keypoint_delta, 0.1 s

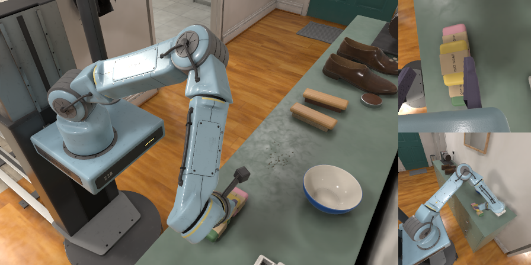R 78 634 427, 45 67 59, 80 -1 -60, 72. Base. Camera 1555, 0 69 73, 100 0 0

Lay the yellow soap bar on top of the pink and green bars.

R470465494501499501501500501 B500500500
